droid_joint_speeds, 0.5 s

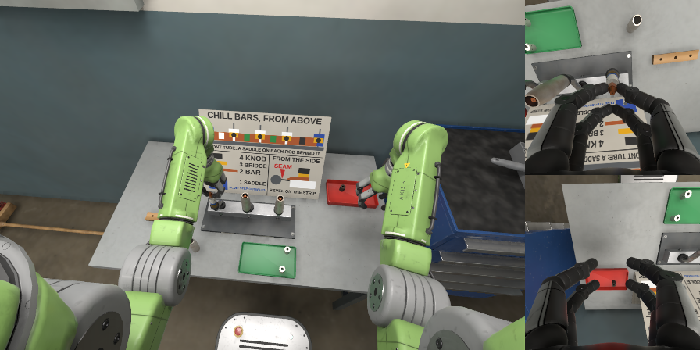R joints 13 -23 89 45 124 142 21, 473 -287 1024, 0 0 -100, -1 100 0, 40, tips 18 -28 147, 18 28 147, -18 28 146, -18 -28 146. L joints 0 -21 84 41 132 131 33, 495 200 984, 0 0 -100, 15 99 0, 9, tips 18 12 146, 18 -13 146, -18 -5 147, -18 6 147. Torso joints 809. Base. Head 5 55. Camera 105 6 1645, 57 5 -82, 9 -100 0

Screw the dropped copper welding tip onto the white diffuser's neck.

[0.00, 0.00, 0.03, -0.02, -0.02, 0.03, -0.02, 0.68, 0.000, 0.000, 0.000, 0.000, 0.000, 0.000, 0.000, 0.000, 0.000, 0.000, 0.000, 0.000, -0.03, -0.03, 0.04, 0.00, -0.02, 0.02, -0.74, 1.00, 0.000, 0.000, 0.000, 0.000, 0.000, 0.000, 0.000, 0.000, 0.000, 0.000, 0.000, 0.000, -0.009, 0.000, 0.000, 0.000, 0.00, 0.00]
